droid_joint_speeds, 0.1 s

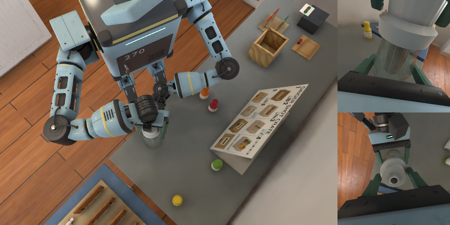R joints 95 36 -76 116 -92 101 115, 392 -131 211, 0 0 -100, 57 82 0, 72. L joints 77 11 -109 112 -16 -66 93, 393 -131 100, 72 -61 -34, -65 -76 0, 93. Torso joints 495. Base. Camera 720 -220 1219, -32 17 -93, 47 88 0

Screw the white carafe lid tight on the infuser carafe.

[0.00, 0.00, 0.00, 0.00, 0.00, 0.00, 0.00, 0.32, 0.00, 0.00, 0.00, 0.00, 0.00, 0.00, 0.00, 0.24, 0.000, 0.000, 0.000, 0.00]
